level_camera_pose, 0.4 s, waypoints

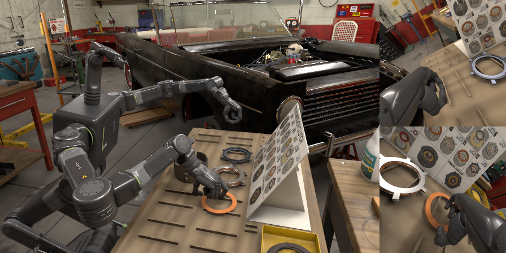R 51 609 782, 0 100 0, 96 0 -26, 29, tips 16 17 107, 16 77 108, 6 44 74, -10 41 65, -21 39 59. L 200 548 1279, -6 97 -23, -96 0 27, 0, tips 17 -41 106, 20 -50 107, 7 -44 68, -10 -42 60, -22 -41 54. Base. Camera 642, -1 40 92, 100 3 0
R513652445500600500596500474029t500500500i500500500m500500500r500500500l500500500 L550637570494597477404500527000t500500500i500500500m500500500r500500500l500500500 B500500500

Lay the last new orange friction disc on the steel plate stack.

R519648444500600499596500474029 Lt501498499i500501499m500500499r500500499l500500499
